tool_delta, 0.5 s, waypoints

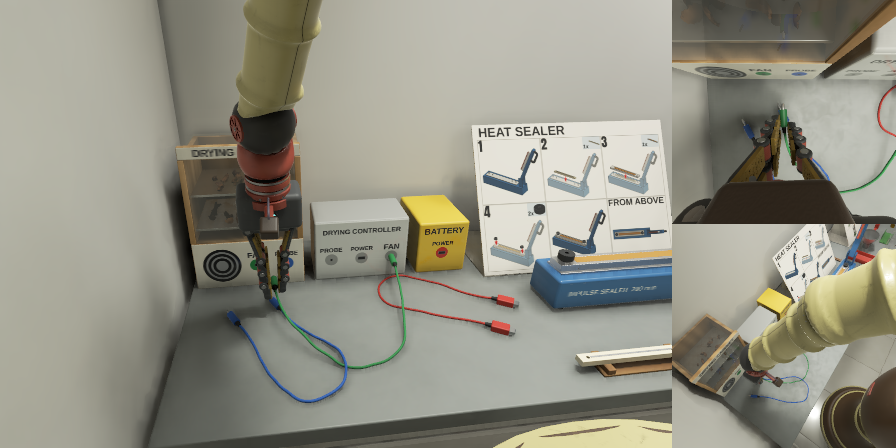R -102 398 600, -3 99 15, 98 0 18, 10. Base. Camera 461, 0 44 90, 100 0 0

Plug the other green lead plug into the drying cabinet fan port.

R525472505500500505490 B500500500
